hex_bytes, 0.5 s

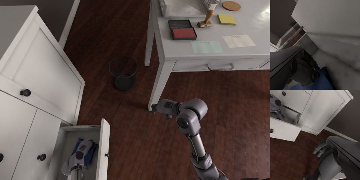R 142 658 196, 0 100 0, -87 0 50, 60, tips 15 9 125, 24 84 125, 5 84 125, -11 40 66, -27 37 60. L -322 992 49, -1 100 6, -27 5 -96, 0, tips 16 -43 122, 22 -59 125, 5 -56 124, -12 -43 55, -28 -40 51. Base. Head -20 62. Camera 1145, 0 88 47, 100 0 0

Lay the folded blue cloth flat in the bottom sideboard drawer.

8008008008008008005F68008008008008008008008008008008008008008008007F38378297A57FB803FFF800800800800800800800800800800800800800800800800800800800800
